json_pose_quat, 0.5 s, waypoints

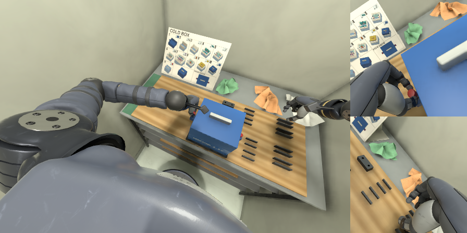R 594 -289 204, 0 0 -100, 94 35 0, 17, tips 15 24 124, 15 70 126, 6 43 74, -10 40 66, -21 39 60. L 453 98 141, 0 -18 -98, -100 2 0, 5, tips 15 -32 124, 16 -58 126, 6 -45 62, -10 -42 56, -22 -42 51. Base. Camera 110 30 684, 44 23 -87, 45 -89 0
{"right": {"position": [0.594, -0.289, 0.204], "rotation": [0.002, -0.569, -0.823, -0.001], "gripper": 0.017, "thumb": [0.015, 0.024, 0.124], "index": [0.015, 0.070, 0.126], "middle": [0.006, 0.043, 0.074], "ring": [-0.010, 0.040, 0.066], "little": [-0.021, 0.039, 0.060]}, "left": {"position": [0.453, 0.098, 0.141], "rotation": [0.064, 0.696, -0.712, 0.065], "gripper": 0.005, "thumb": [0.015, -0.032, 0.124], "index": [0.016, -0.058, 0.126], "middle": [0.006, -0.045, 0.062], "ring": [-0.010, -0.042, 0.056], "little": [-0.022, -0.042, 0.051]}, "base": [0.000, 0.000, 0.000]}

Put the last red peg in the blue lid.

{"right": {"position": [0.595, -0.289, 0.205], "thumb": [0.015, 0.025, 0.124], "index": [0.015, 0.070, 0.125], "middle": [0.006, 0.044, 0.074]}, "left": {"position": [0.454, 0.097, 0.131], "rotation": [0.064, 0.696, -0.712, 0.066], "gripper": 0.000, "thumb": [0.017, -0.048, 0.119], "index": [0.018, -0.040, 0.119], "little": [-0.021, -0.041, 0.051]}}
